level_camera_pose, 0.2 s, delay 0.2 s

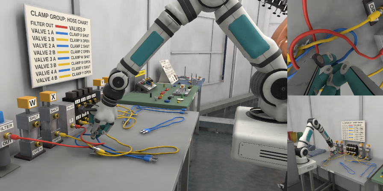R -188 336 797, -40 91 14, 22 -5 97, 14, tips 0 -10 147, -20 7 93, 16 21 147, -5 8 146, 12 4 124. Base. Camera 393, 0 22 98, 100 -1 0
R453584449460591514522495597014t500500500i500500500m500500500r500500500l500500500 B500500500

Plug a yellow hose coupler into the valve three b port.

R455578454461590519521489597000t500505497i500500501r503496497
